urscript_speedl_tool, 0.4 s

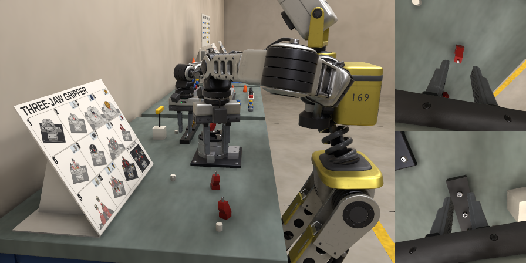R -46 347 1324, 0 100 0, -99 0 14, 24. L 47 288 899, 0 100 0, 99 0 17, 36. Base. Camera 1257, 0 26 97, 100 0 0

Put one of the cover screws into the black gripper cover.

speedl(in_tool([0.002, -0.003, 0.034, 0.00, 0.00, -0.01]), a=5) # right
rq_move(200) # right
speedl(in_tool([0.000, 0.000, 0.000, 0.00, 0.00, 0.00]), a=5) # left
rq_move(172) # left
set_base([0.000, 0.000, 0.000])
